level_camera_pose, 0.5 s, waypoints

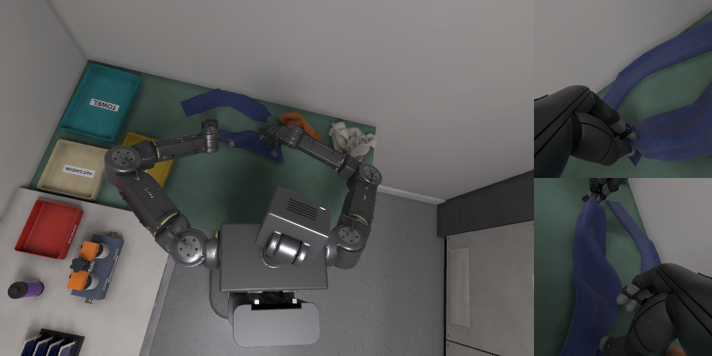R 123 1146 525, 0 100 -1, -69 0 73, 40, tips 13 13 104, 18 66 106, 3 65 105, -10 66 102, -23 68 92. L -88 1140 549, 0 100 9, 7 9 -99, 0, tips 10 -33 104, 18 -41 105, 4 -43 106, -11 -38 103, -23 -40 91. Base. Camera 1213, 10 95 30, 99 -11 0
R531786381500600499431500573040t500500500i500500500m500500500r500500500l500500500 L478785387500600509507509401000t500500500i500500500m500500500r500500500l500500500 B500500500

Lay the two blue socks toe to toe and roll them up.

R523795385500600500431500573040r500501500l500501500 Lt510458470i497525485m500513492
